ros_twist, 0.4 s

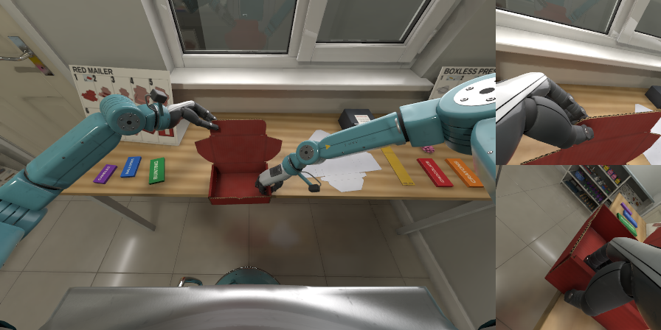R 435 -75 761, 0 -1 -100, -3 100 -1, 4, tips 16 40 123, 22 58 125, 4 59 124. L 550 101 972, -3 -82 -57, -99 -4 12, 1, tips 16 -38 125, 21 -53 126, 4 -53 126. Base. Head 0 54. Camera 158 0 1308, 58 0 -81, 0 -100 0

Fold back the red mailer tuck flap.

right_twist: {linear: {x: 0.084, y: 0.006, z: 0.000}, angular: {x: 0.00, y: 0.00, z: 0.00}}
right_gripper: {position: 0.000}
right_thumb: {thumb_x: 0.000, thumb_y: 0.000, thumb_z: 0.000}
right_index: {index_x: 0.000, index_y: 0.000, index_z: 0.000}
right_middle: {middle_x: 0.000, middle_y: 0.000, middle_z: 0.000}
left_twist: {linear: {x: 0.089, y: 0.004, z: -0.006}, angular: {x: 0.00, y: 0.00, z: 0.00}}
left_gripper: {position: 0.000}
left_thumb: {thumb_x: 0.008, thumb_y: -0.067, thumb_z: -0.035}
left_index: {index_x: -0.003, index_y: 0.040, index_z: -0.022}
left_middle: {middle_x: 0.002, middle_y: 0.022, middle_z: -0.015}
cmd_vel: {linear: {x: 0.000, y: 0.000}, angular: {z: 0.000}}
head: {pan: 0.00, tilt: 0.00}
